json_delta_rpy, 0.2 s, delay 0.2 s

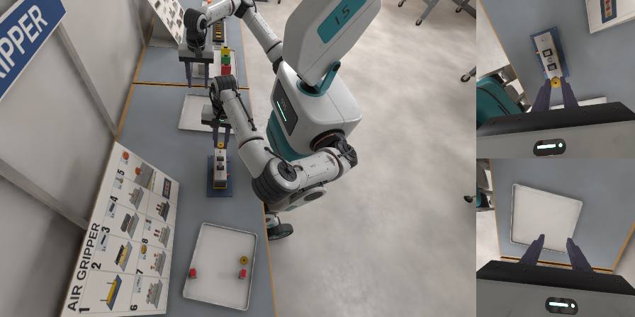R 419 -266 1030, 0 0 -100, 99 -17 0, 58. L 378 44 1004, 0 0 -100, 95 -32 0, 25. Base. Camera 499 542 1676, -21 -52 -83, -97 22 10

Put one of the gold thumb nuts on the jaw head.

{"left": {"position": {"x": 0.3, "y": -0.1, "z": -2.3}, "grip": 0.00}}
